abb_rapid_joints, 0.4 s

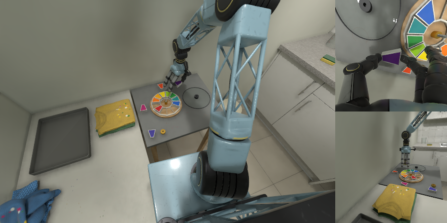R joints 20 38 19 104 -18 41 -101, 720 -65 103, 1 -1 -100, -33 94 -1, 47, tips 0 -37 176, 30 95 176, 0 34 178, -30 96 176. Torso joints 505. Camera 10 187 824, 55 -13 -83, -23 -97 0
MoveAbsJ [19.9,37.5,19.0,103.5,-17.9,41.4,-100.7], vmax, fine, tool0;
g_MoveTo 47.0;
Set_thumb [0.0,-36.8,175.9];
Set_index [30.3,95.2,175.8];
Set_middle [0.0,33.6,178.1];
Set_ring [-30.3,95.8,176.2];
Set_torso [504.5];

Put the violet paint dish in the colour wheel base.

MoveAbsJ [22.6,34.2,23.7,111.1,-21.5,39.0,-112.3], vmax, fine, tool0;
g_MoveTo 32.4;
Set_thumb [0.0,-28.3,174.0];
Set_index [30.3,95.4,175.8];
Set_middle [0.0,20.7,175.1];
